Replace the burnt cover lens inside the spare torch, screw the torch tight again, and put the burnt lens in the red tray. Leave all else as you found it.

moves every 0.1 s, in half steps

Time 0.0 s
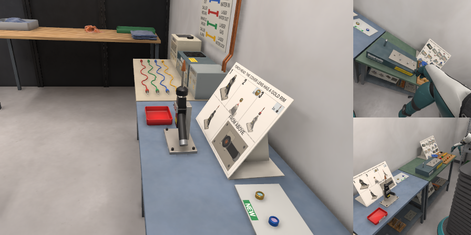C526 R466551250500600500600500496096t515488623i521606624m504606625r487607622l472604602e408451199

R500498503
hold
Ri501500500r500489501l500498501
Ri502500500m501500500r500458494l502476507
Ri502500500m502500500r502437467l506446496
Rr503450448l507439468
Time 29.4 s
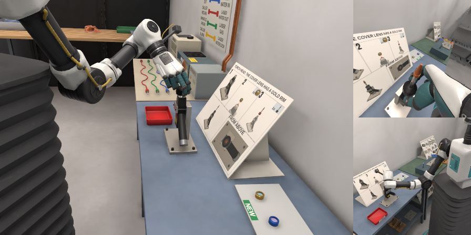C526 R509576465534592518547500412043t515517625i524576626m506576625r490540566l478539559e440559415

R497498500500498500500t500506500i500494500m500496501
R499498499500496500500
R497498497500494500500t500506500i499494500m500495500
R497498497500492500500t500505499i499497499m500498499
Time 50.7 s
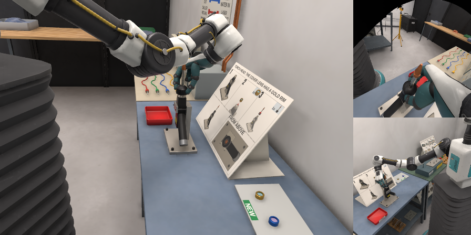C526 R511576465472593474432500573034t515522624i524571625m506570625r490543556l478542551e485536408

R499498496499522499500t500498500i500502500m500502500r500499500
R500498494500540497500t501496500i500504500m500504500
R501498493501564499500i500504500
R502496490500584500500i500502500
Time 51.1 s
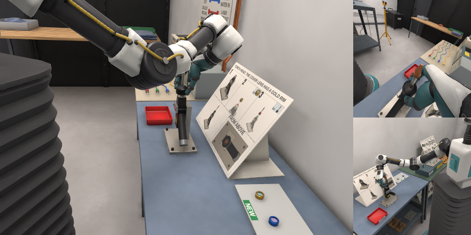C526 R511576465467593483454500589042t515518624i524575626m506574625r490542556l478542551e487541395

R500496489500594500500t500499500m500501500r500500502l500499501
R497496491500596500500m500501500r500500504
R494498494503594500500l500499501
R493496496503590500500r500500502l500500502
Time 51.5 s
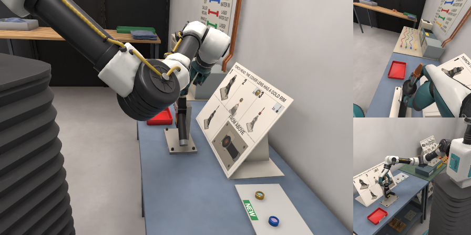C526 R511576464463593507521501598044t515517624i524576626m506575625r490542560l478541552e487544367

R492496497501586499500r500500502
R493496499501586499500
R494498497501588499500t500501500r500500502l500500502
R494498497500588500500r500500502l501498503
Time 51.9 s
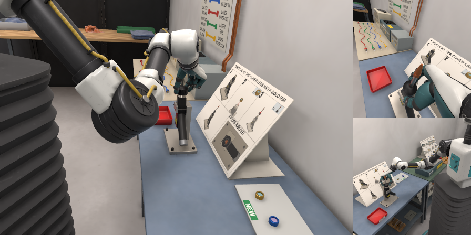C526 R510576464475593528574500567043t515517624i524576626m506575625r490542562l478541554e476554361

R493498499500590500500m500501500r500500502l501498503
R492498500499586499500r500500502l501499503
R490500498497580500500r500500502
R492498500497564500500l500500502
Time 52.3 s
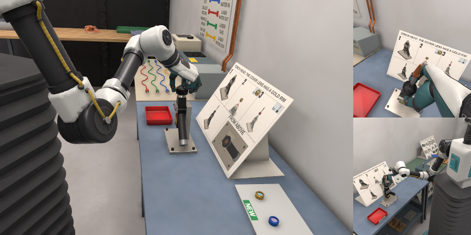C526 R509576464495592538599500512043t515518624i524576626m506576625r490541564l479539558e453567379

R496498501497542500500r500499501
R497498503499524499500r500499501
hold
hold
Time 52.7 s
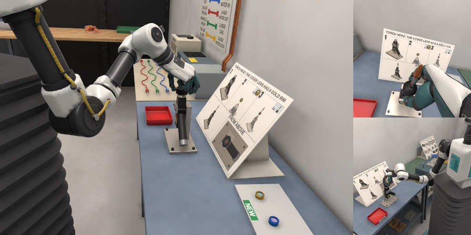C526 R509576464504592538600500490043t515518624i524576626m506576625r490541566l478539559e446568387

hold
Rt500504500i500496500m500496500
Rt500506500i500494500m500494500
Rt500506499i499497499m500497499
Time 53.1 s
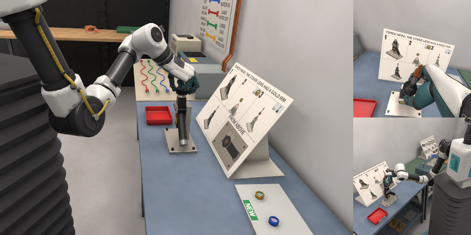C526 R509576464504593538600500491037t515520625i524573626m506573625r490540566l478539559e446568387

Rt500512498i499495499m500496499r500500497l501501498
Rt501517496i499492498m500493497
R499498499500488500500m500493498r500500497l501501497
R500498500500472500500t501517496i499491498m500492498r500500497
R504498499500446500500l500500498
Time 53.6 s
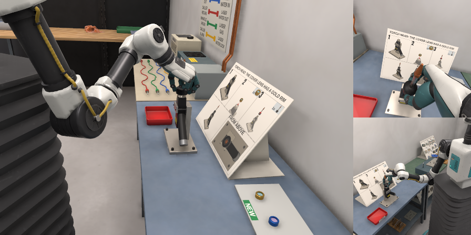C526 R509576464500593538600500500035t516522624i524572625m506572625r490541562l479540556e449568383

R506496500500424500500r500500497l500500498
R504496501500412500500i499492499l500500498
R504496504500410500500r500501497l500501498
R503496506500410500500
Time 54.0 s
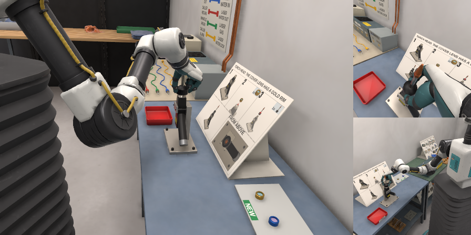C526 R510576464479593531583500556035t516522624i524571625m506571625r490541559l479540554e471558365

R503498506500410500500r500501498l500501498
R503498506501412501500
R501498507500414503500
R501498507500414500500t499517496r500501499l500501499
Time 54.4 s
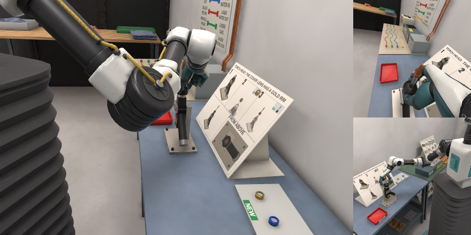C526 R510576464465593512534501594035t516522624i524572625m506572625r490542557l478541552e486545364

R501498507500410500500
R499500507500406500500
R497500508501406501500
R496498507500410500500
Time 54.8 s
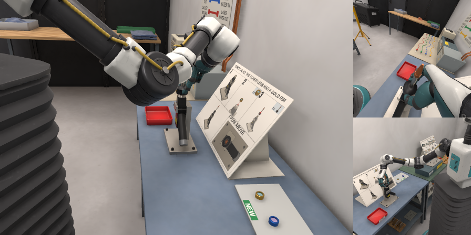C526 R511576465465593488468500595035t516522624i524572625m506572625r490542556l478542551e487543388

R493498504500430500500
R493498504500456500500
R493496501497480500500
R494492500
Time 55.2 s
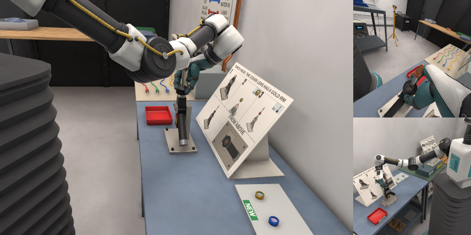C526 R510576465470593477437500578035t516522624i524571625m506572625r490542556l478542551e486538404

R496484501500498500500
R496476501
R497468500
R496466499
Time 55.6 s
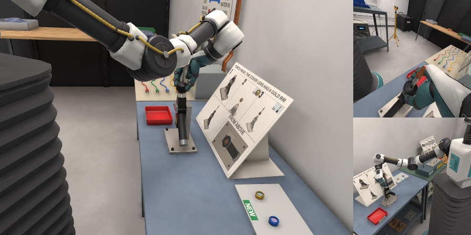C526 R510572466471593476437500577035t514522624i524571625m506572625r490542556l478542551e486537404

R497468497
R497474497
R499482499
hold
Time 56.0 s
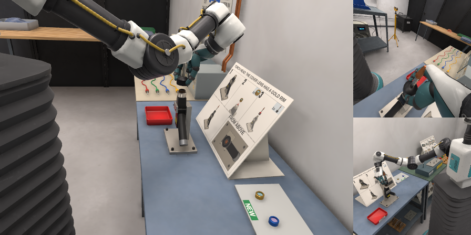C526 R510567465471593476437500577035t514522624i524571625m506572625r490542556l478542551e487536404

hold
R496494496
R497490483501504499500
R500490466501506499500
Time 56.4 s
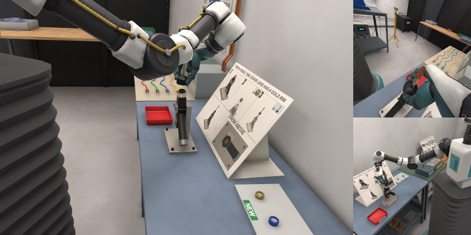C526 R510567464471593477438500578035t514522624i524571625m506572625r490542556l478542551e488536402

R499500445
R497518428500502500500
R491544414500500500500t502517496r499501499
R486566405499496499500
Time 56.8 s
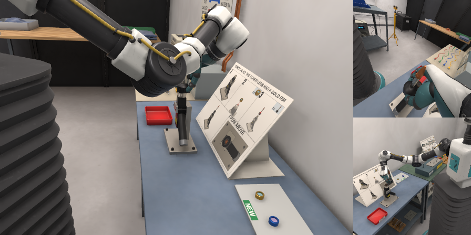C526 R510571450471593478439500579035t514522624i524571625m506572625r490543556l478542551e492539383

R486582402500492497500
R487590401501492499500
R487590404501492499500
R484592406501494499500
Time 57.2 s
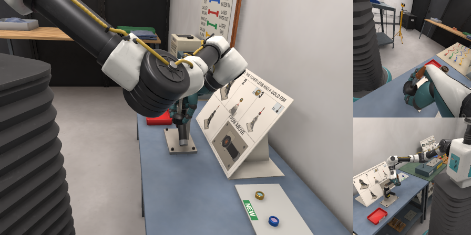C526 R508591430474594476434501576035t515522624i524571625m506572625r489543556l478542551e492538361

R481586415
R481584421500500497500
R487580438500502497500
R491576456500504497500
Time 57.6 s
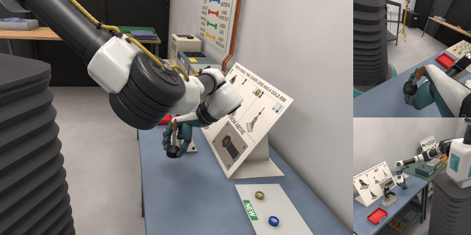C526 R505609413475594477434501575035t515522624i524571625m506572625r489543556l478542551e489538349

R493566479501504499500
R494558491
R494540500t503517496
R494528500
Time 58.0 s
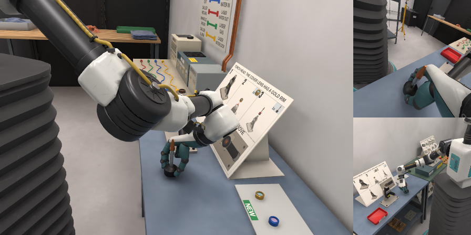C526 R504622410475594478436501576035t515522624i524571625m506572625r489543556l478542551e484545352

hold
R499502501
hold
hold
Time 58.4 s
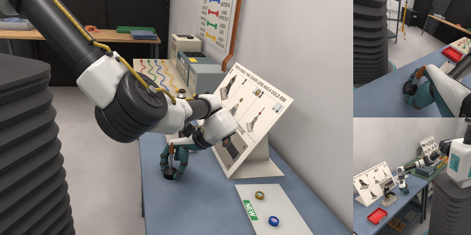C526 R503624410475594478435501576035t516522624i524571625m507572625r489543556l478542551e483546353

Rt500513498i500494499m499494499
Rt500504500i500498500m500498500
Rt500499500i500501500m500501500
Rt500497500i500503500m500503500
Rt500496500i500505500m500506500
R497498500t499494500i500507500m500508501r500498504l501498503
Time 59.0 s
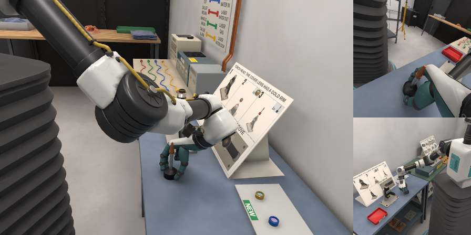C526 R504624410475594478435501576042t516518625i524575626m507574624r489543556l478542551e483546353

Rm500509501r500499503l500499503
Rt499497500m500509501r500498507l500499504
Rm499507501r500500504l500499502
Rm499506501r500500504l501498504
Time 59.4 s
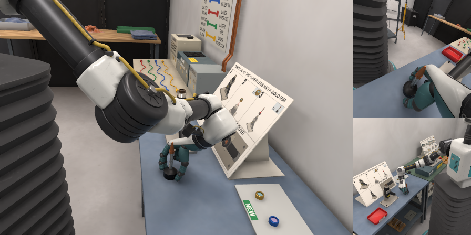C526 R503624410475594478435501576052t515514625i524580626m506581625r490541562l478540555e483546353

R499496501m499504501r500500502
R501488504r500500502l501499503
R504476507m500502501r500500502
R508456511m500497500
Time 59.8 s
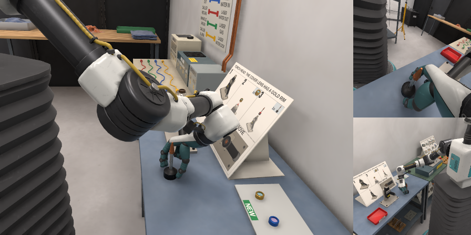C526 R504621411475594478435501576054t515514625i524580626m506585626r490541565l479539559e484545352

R513440516m500495500r500499501l500500501
R514424528501496499500
R509414544506492497500
R504404561507490496500
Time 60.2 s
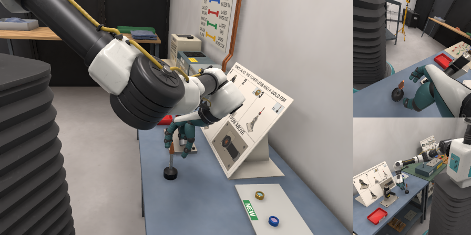C526 R507605418478595479433500574051t515514625i524580626m506580626r490540566l479539560e489538351

R499402574510490493500
R495406581511492492500
R493408585513492490500
R492410589514496489500
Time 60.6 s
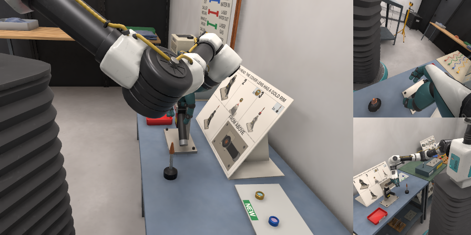C526 R507585435485598486428499569051t515514625i524580626m506580626r490540566l479539560e493536358

R495410595516498487500
R499422591516502487500
R505436585514506489500
R509458578511512489500
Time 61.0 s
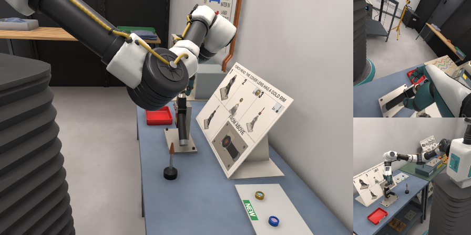C526 R508570455494600497430498571051t515514625i524580626m506580626r490540566l479539560e492539372

R512480569510516490500
R508506548507512493500
R504526527504508496500
R500532511
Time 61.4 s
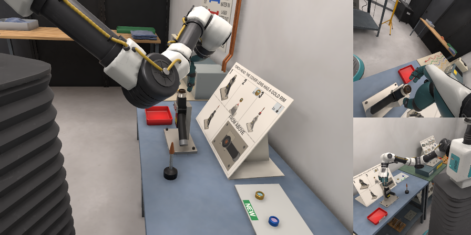C526 R510573464498600502436497577051t515514625i524580626m506580626r490540566l479539560e488543382

R497526503
R497512497
hold
R497496500
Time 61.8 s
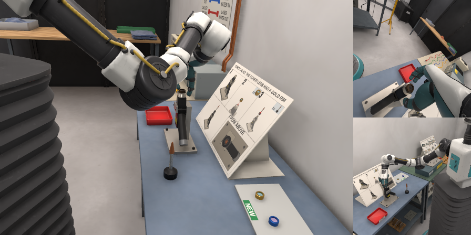C526 R510576464498600502436497577051t515514625i524580626m506580626r490540566l479539560e486545382

hold
hold
hold
R496500501
R493504501501500499500
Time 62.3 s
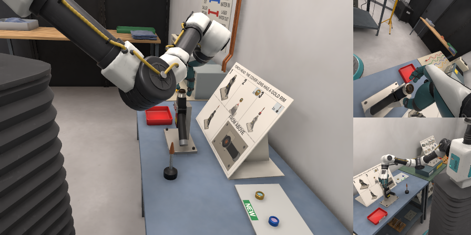C526 R510577465498600502436497577051t515514625i524580626m506580626r490540566l479539560e486545382

hold
hold
hold
Rt500512500i500488500m501488500
hold
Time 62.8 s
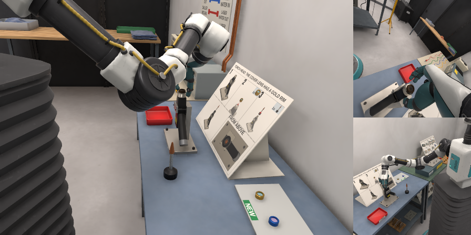C526 R510577465498600502436497577046t515516625i524577626m506577626r490540566l479539560e486546382

Rt500511500i500487500m500487500
Rt500511500i500488500m500488500
Rt500502500i500494500m500494500
Rt500502499i499498499m500497498
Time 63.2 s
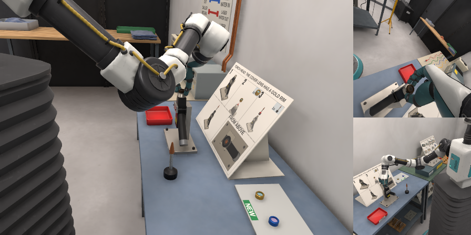C526 R509577465498600503436497577025t515525626i525564626m507565627r490540566l479539560e486546382

Rt501508497i499497498m499496497r500500499l500501499
Rt501514496i499495498m499494497r500500497l501500497
R499498499t502516496i499493498m500492497
Rm500492497r500500497l501500497
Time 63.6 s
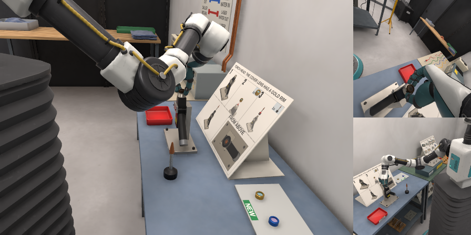C526 R510577465498600502436497577022t515527624i524564625m506565625r490540564l479539557e486546382

Rt501511497m500493497r500500497l501500497
R497500500t500504500i499498500m500496499
R497500500t500503499i499497499m500495498r500501497l500501498
R496498499t501506499i499496499m500494498
